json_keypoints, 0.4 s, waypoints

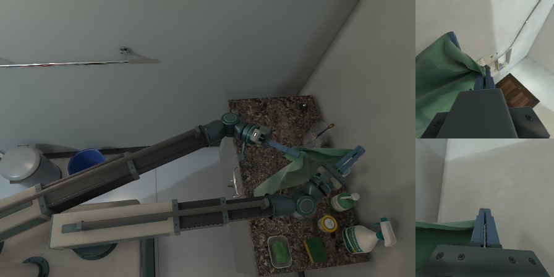R 184 -995 1370, 51 -80 31, -85 -51 8, 3. L 189 -791 1373, -65 -69 32, -15 53 84, 3. Camera -75 -443 2075, 43 -12 -90, -12 -99 7
{"right": {"points": [122.6, -898.4, 1332.8, 193.6, -988.7, 1369.3, 174.3, -1000.3, 1371.1]}, "left": {"points": [267.4, -709.1, 1334.2, 187.3, -785.4, 1382.2, 190.6, -797.5, 1363.0]}}

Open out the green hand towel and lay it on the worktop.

{"right": {"points": [116.7, -894.5, 1329.7, 183.5, -988.5, 1364.2, 165.7, -998.4, 1365.8]}, "left": {"points": [260.6, -709.5, 1332.1, 179.6, -787.5, 1375.2, 185.5, -799.3, 1360.1]}}
